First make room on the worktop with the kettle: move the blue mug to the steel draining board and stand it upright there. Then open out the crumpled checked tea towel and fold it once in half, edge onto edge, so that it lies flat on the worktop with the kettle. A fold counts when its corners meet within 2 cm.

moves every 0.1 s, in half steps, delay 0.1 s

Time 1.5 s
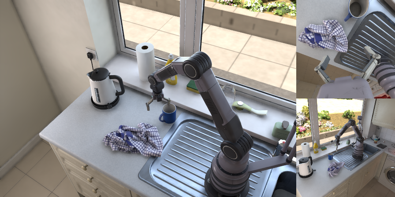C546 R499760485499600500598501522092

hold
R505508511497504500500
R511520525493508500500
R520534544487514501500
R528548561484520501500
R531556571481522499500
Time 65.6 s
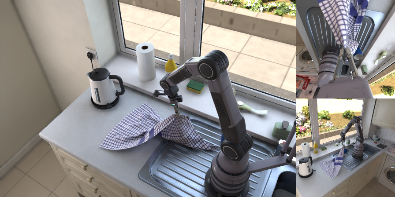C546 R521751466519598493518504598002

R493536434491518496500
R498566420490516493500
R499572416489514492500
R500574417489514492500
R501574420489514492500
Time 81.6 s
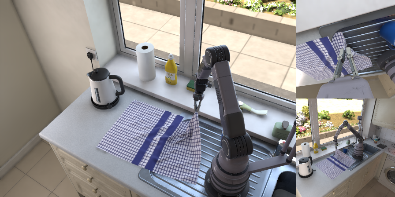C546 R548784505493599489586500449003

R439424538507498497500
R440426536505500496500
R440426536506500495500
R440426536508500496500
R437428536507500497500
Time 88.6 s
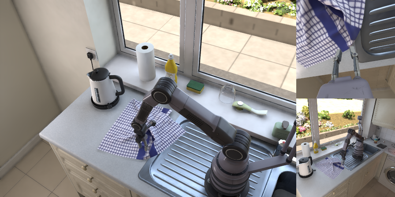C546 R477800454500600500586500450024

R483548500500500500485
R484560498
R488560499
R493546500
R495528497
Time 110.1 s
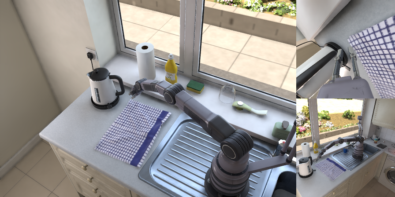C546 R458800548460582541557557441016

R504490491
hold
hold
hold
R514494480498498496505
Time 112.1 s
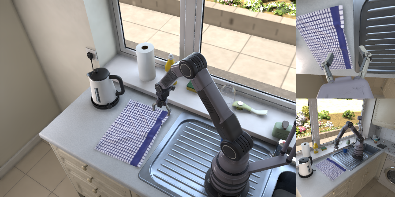C546 R503775490493599508592509463074

R547478440488488489500
R534484455491492491500
R519490477496496495500
hold
hold
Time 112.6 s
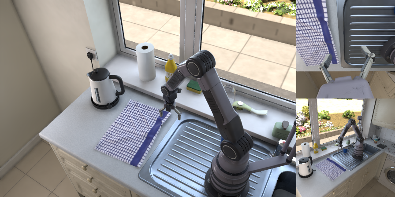C546 R513771478500600500595500470080

hold
hold
hold
hold
hold
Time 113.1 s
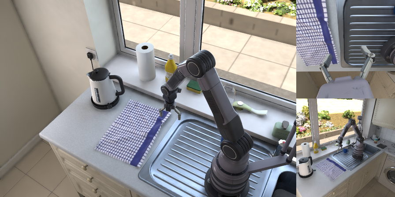C546 R513771478500600500595500470080

hold
hold
hold
hold
hold
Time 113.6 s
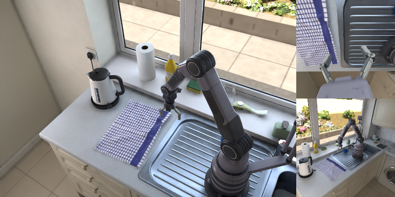C546 R513771478500600500595500470080

hold
hold
hold
hold
hold
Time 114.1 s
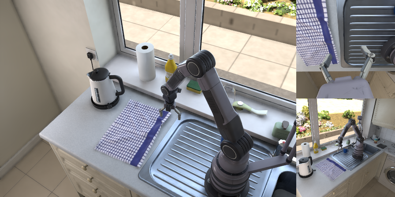C546 R513771478500600500595500470080

done
